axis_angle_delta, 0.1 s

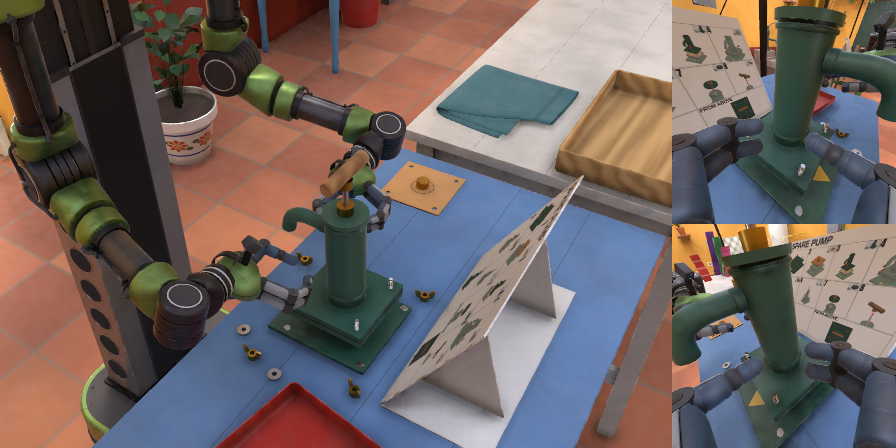R 443 -74 931, 52 80 -31, 82 -57 -7, 40, tips 0 -29 129, 12 28 131, -12 28 130. L 444 79 916, 54 -80 -24, -83 -56 1, 40, tips 0 29 129, 12 -28 131, -12 -28 131. Base. Camera 953 -737 1737, -43 64 -64, 84 55 -1

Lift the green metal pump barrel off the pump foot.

right position: 0.3 0.1 0.5; rotation: 0.52 -0.74 0.43 1.9; gripper: 4.0; thumb: 0.0 0.0 0.0; index: 0.0 0.0 0.0; middle: 0.0 0.0 0.0
left position: 0.2 -0.3 0.4; rotation: -0.47 -0.78 -0.42 2.4; thumb: 0.0 -0.1 0.0; index: 0.0 0.0 0.0; middle: 0.0 0.0 0.0
base: 0.0 0.0 0.0
